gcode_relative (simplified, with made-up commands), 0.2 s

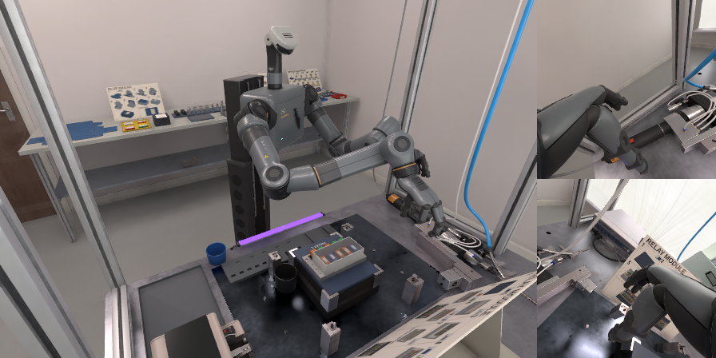R 683 -251 214, 1 0 -100, 87 -49 0, 78, tips 17 -1 124, 28 94 125, 6 94 125, -13 40 67. L 624 75 197, 20 -16 -97, -62 -78 0, 96, tips 17 13 122, 29 -104 124, 6 -106 125, -18 -106 121. Base. Camera 684 -999 692, -50 73 -47, 83 55 -3

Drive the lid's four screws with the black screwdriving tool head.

T1 G91 G1 X0.0 Y0.0 Z0.0 A0.0 B0.0 C0.0 S78.5
